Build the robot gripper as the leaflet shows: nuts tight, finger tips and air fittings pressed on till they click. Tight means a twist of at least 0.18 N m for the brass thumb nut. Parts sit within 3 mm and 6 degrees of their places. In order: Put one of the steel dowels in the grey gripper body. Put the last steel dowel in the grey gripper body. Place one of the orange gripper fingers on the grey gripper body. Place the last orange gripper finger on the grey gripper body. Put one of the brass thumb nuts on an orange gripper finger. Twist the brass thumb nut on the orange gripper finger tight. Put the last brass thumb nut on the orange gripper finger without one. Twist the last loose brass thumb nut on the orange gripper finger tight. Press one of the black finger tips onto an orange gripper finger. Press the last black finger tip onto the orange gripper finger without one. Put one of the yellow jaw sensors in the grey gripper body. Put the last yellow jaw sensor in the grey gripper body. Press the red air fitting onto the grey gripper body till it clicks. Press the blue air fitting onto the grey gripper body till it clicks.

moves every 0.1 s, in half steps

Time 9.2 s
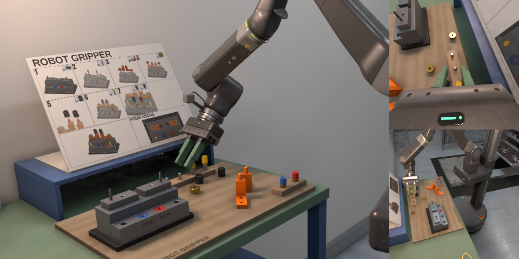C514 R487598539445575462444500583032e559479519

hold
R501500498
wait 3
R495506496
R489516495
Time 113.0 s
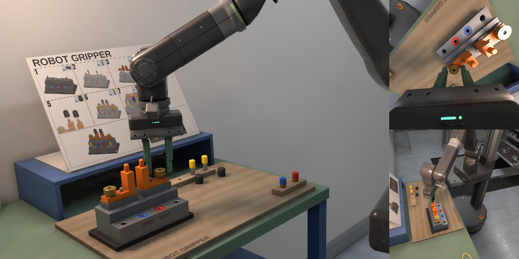C514 R477584491500600500403500477032e550472473

R502498501500392500500
R503498499500392500500
R503498499500394500500
R502498501500394500500
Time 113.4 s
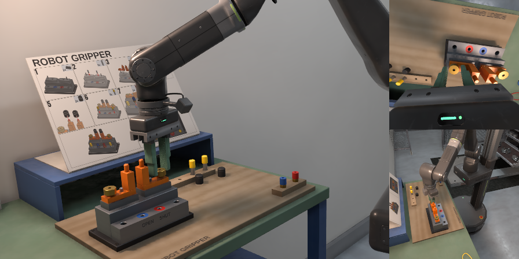C514 R477584491500600500451500413032e550472473

R504498502500392500500
R504498500499392502500
R503498499499394502500
R502498501500394500500
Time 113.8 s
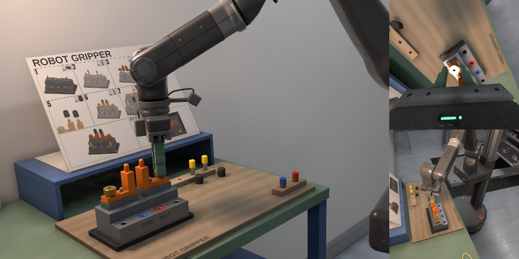C514 R477584491500600500531500405032e550472473

R502498501500394500500
R502498501500394500500
R504498502500392500500
R504498500500392500500
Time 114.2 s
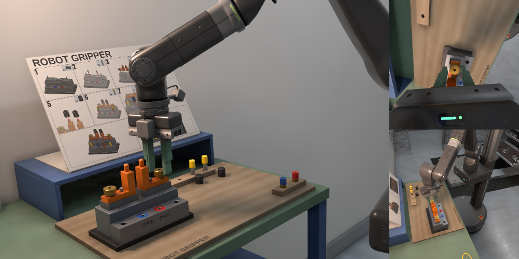C514 R477584492500600500591499458032e550472473

R503498499500394500500
R502498501499394502500
R502498501499394502500
R504498502500394500500
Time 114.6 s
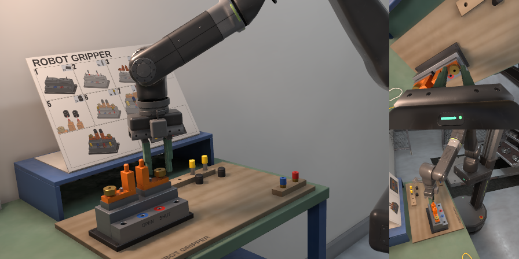C514 R477584492500600500593500537032e550472473

R503498499502392501500
R503498499499392502500
R504498502500400500500
R504498502500440500500
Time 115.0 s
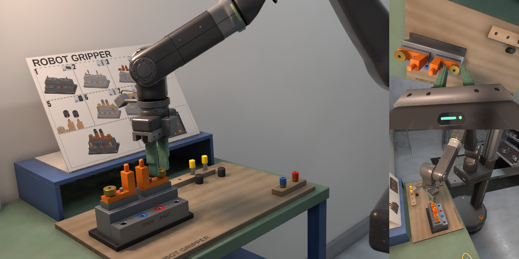C514 R477584492500600500537500593032e550472473

R503498499500480500500
hold
R502498501499500502468
hold
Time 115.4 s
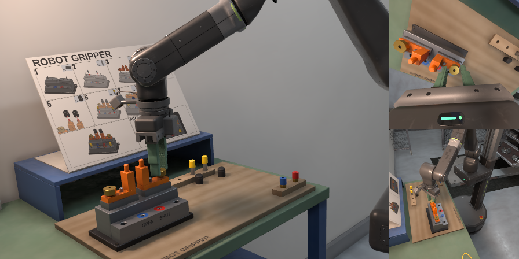C514 R477584491500600500529500596032e550472473

hold
hold
hold
hold
R502498501500508500500
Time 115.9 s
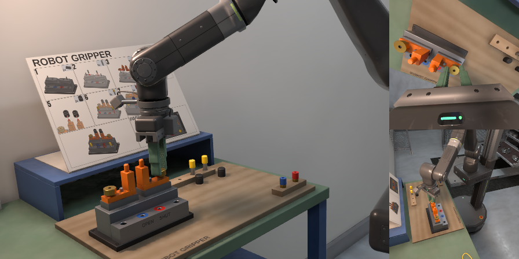C514 R477584491500600500529500596024e550472473

R502498501500546500500
R502498501500586500500
R502498501500604500500
R503498499500606500500
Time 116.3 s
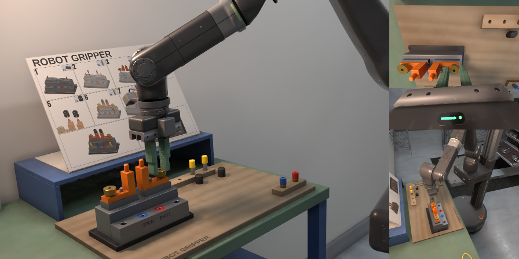C514 R477584492500600500575500566024e550472473

R503498499500606500500
R503498499500608500500
R503498499500608500500
R502498501500606500500
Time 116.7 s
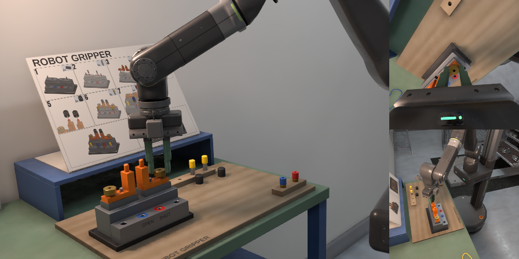C514 R477584492500600500600500490024e550472473

R500498500500606500500
R500498500500608500500
R500498500500608500500
R500498500500606500500
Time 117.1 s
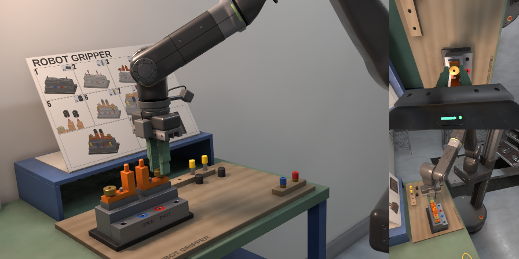C514 R477584492500600500561500420024e550472473

R500498500499606502500
R500498500499608502500
R500498500500608500500
R499498502500606500500
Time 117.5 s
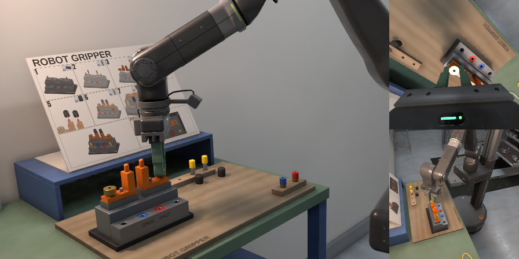C514 R477584491501600500483500401024e550472473

R499498502501606503500
R499498502501608503500
R499498502500608500500
R499498502500606500500
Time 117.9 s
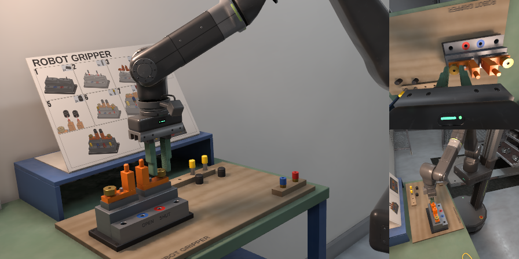C514 R477584491501600500416500446024e550472473

R501498503502606501500
R501498503502608501500
R501498503502608501500
R501498503502606501500
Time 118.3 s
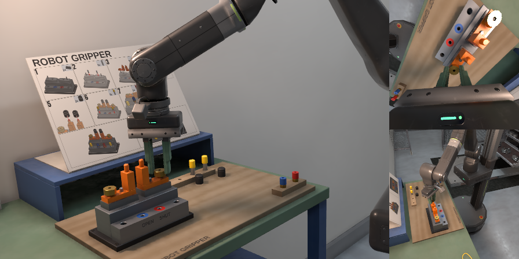C514 R477584491500600500403500525024e550472473

R501498503502606501500
R501498503500606500500
R503498504500608500500
R503498504500600500500
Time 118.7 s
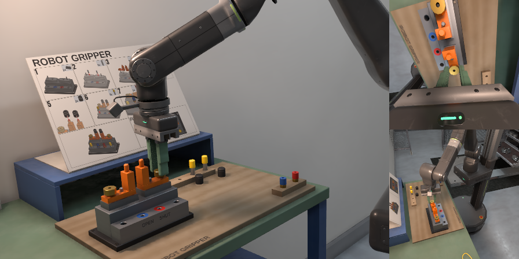C514 R477585491500600500452500588024e550472473

R504498502500562500500
hold
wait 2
R504498502500500500514
R504498502500500500508
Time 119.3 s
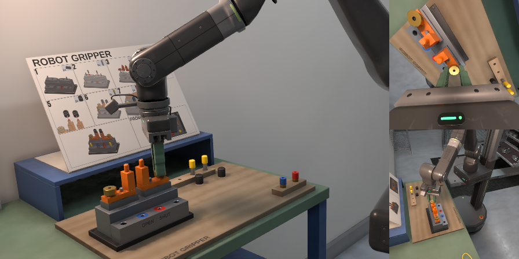C514 R477585491500600500477500597024e550472473

hold
hold
hold
hold
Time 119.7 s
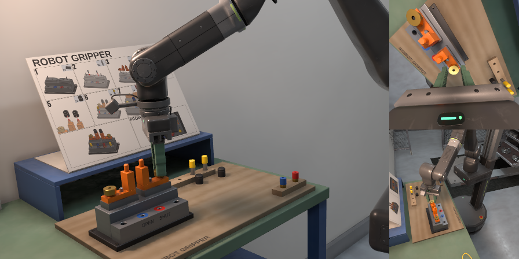C514 R477584492500600500477500597032e550472473

R502498501500476500500
R502498501500432500500
R503498499500402500500
R503500499499394502500
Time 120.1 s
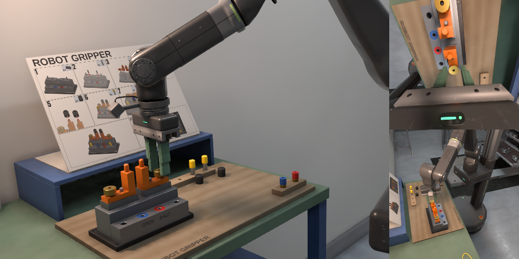C514 R477585491500600500430500571032e550472473

R502500501499394502500
R502498501500394500500
R503498499500392500500
R504498500500392500500
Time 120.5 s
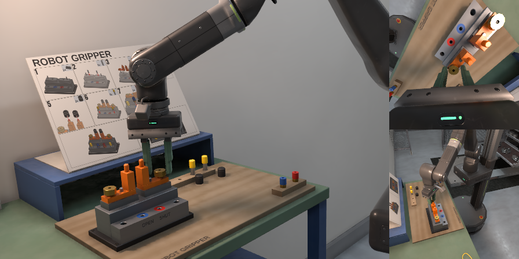C514 R477585491500600500400500497032e550472473

R504498502500394500500
R502498501500394500500
R502498501500392500500
R503498499500392500500
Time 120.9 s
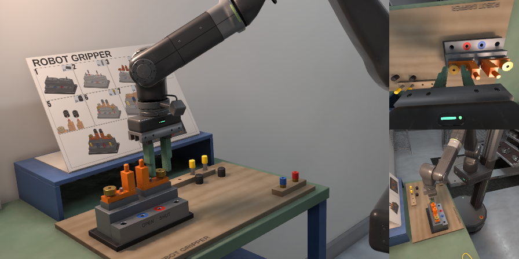C514 R477585491500600500434500425032e550472473

R503498499500394500500
R504498502500394500500
R504498502500394500500
R502498501500394500500
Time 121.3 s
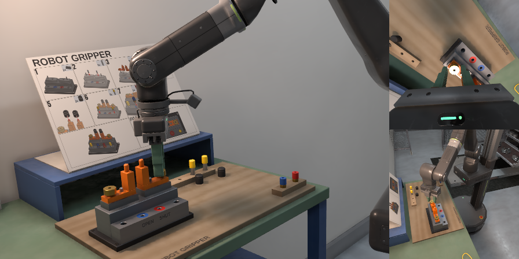C514 R477585491500600500510500401032e550472473

R502498501500392500500
R502498501500392500500
R504498500500394500500
R504498500500394500500
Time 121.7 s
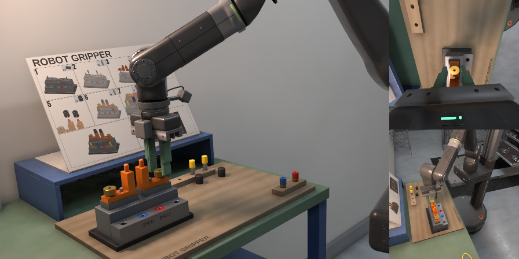C514 R477585491500600500580500440032e550472473

R502498501500392500500
R502498501500392500500
R502498501500394500500
R503498499500394500500
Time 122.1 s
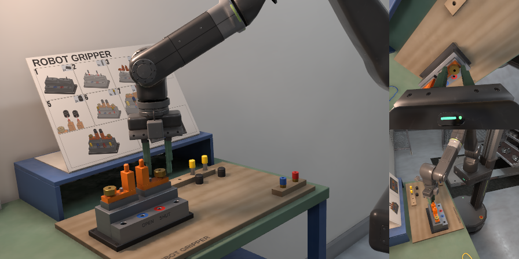C514 R477585491500600500598500518032e550472473

R503498499500394500500
R504498502500394500500
R504498502499392502500
R502498501497392501500
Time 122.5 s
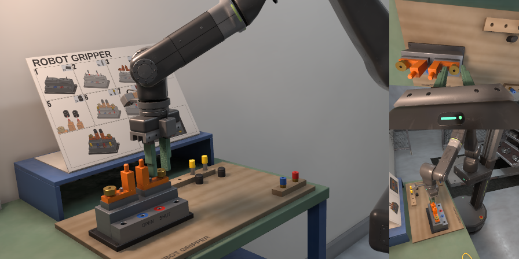C514 R477585491500600500554500584032e550472473

R502498501500418500500
R502498501500462500500
hold
R504498500500500500500
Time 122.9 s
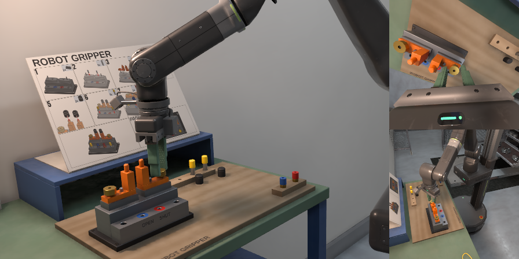C514 R477585492500600500529500596032e550472473

R504498500500500500468
hold
R502498501
hold
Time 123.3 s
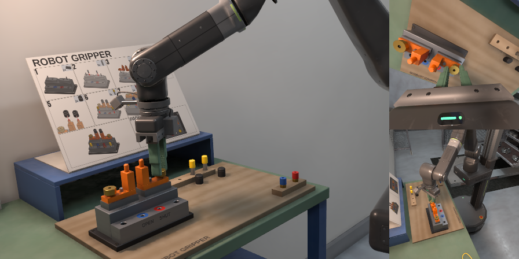C514 R477585491500600500529500596024e550472473

R502498501500526500500
R502498501500568500500
R502498501500598500500
R502498501502606501500
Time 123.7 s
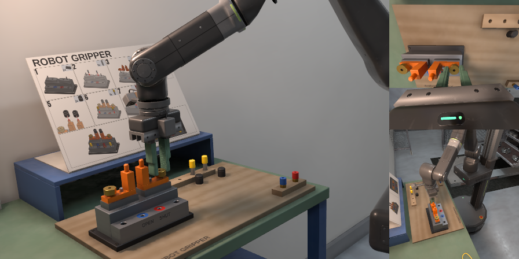C514 R477585491500600500575500566024e550472473

R502498501502606501500
R502498501500606500500
R502498501500608500500
R502498501500608500500
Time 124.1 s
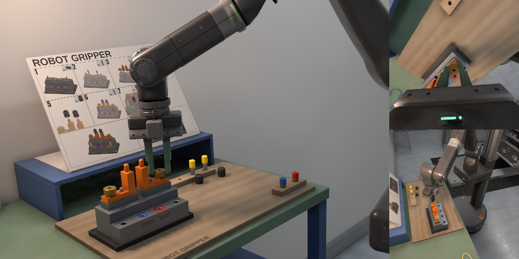C514 R477585491500600500600500490024e550472473

R502498501500606500500
R502498501500606500500
R502498501500608500500
R502498501500608500500
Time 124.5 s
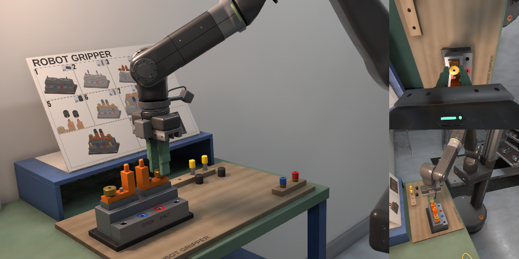C514 R477585491500600500561500420024e550472473

R502498501500606500500
R502498501500606500500
R502498501500608500500
R502498501500608500500
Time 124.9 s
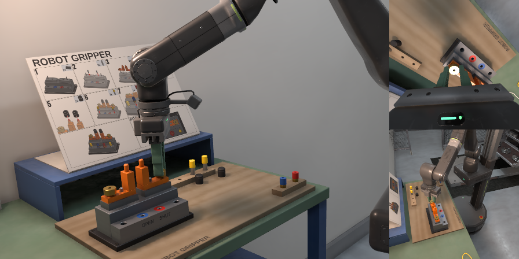C514 R477585491500600500483500402024e550472473

R502498501500606500500
R502498501500606500500
R502498501500606500500
R502498501500606500500
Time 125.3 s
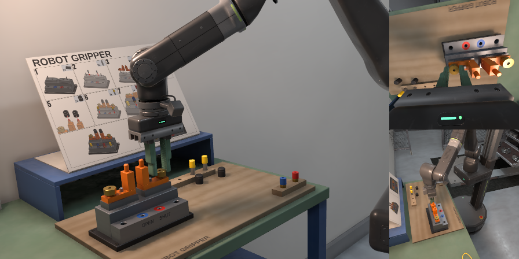C514 R477585491500600500416500445024e550472473

R502498501500608500500
R502498501500608500500
R502498501500606500500
R502498501500606500500
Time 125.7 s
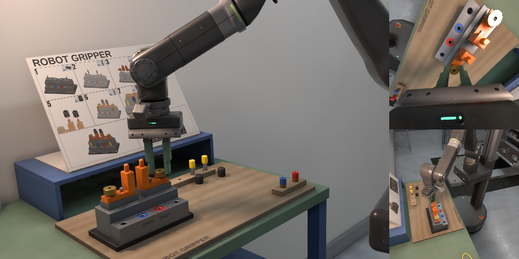C514 R477585491500600500403500524024e550472473

R502498501500608500500
R502498501500608500500
R502498501500606500500
R502498501500606500500
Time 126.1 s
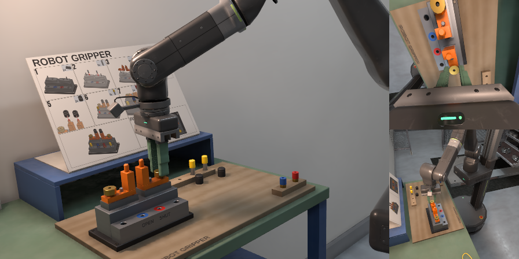C514 R477585491500600500451500587024e550472473

R502498501500582500500
R502498501500540500500
hold
hold
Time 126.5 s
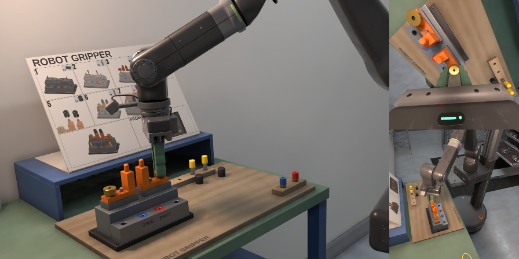C514 R477585491500600500478500597024e550472473

R502498501500498500514
R502498501500498500508
hold
hold
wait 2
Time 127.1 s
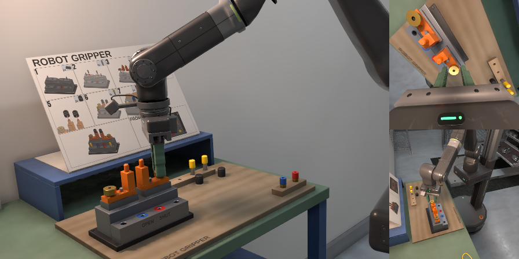C514 R477585491500600500477500597032e550472473

R504498500500492500500
R504498500500454500500
R502498501500414500500
R502498501500396500500
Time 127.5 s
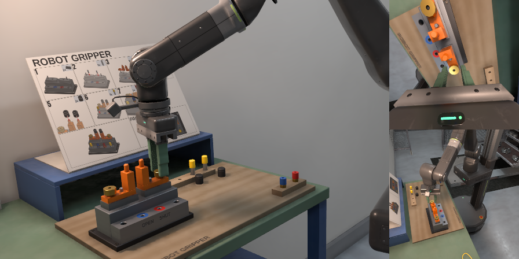C514 R477585491500600500446500584032e550472473

R502498501500394500500
R503498499500394500500
R503498499500394500500
R504498502500392500500
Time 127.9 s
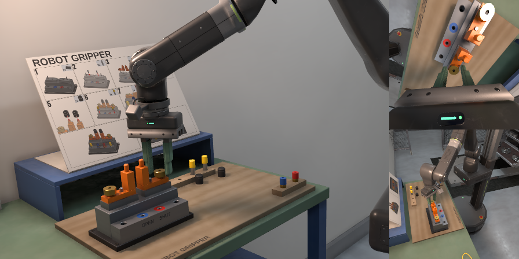C514 R477585491500600500402500518032e550472473

R504498502500392500500
R504498502498394499500
R502498501498394499500
R502500501500394500500
